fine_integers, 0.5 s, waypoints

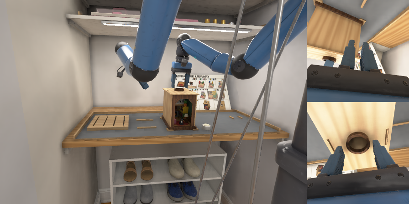R 557 47 227, 14 0 -99, 1 100 0, 63. L 601 230 216, 14 -53 -84, 97 25 0, 17. Base. Camera -286 322 328, 96 -15 -22, -15 -99 2
55689,4704,22663,201,30022,3,6252,60120,23014,21563,16150,20912,-4783,1693,0,0,0

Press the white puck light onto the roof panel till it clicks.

55845,-4005,23032,-4028,29228,404,6552,60115,22990,21570,16144,20920,-4761,1752,-6,0,0
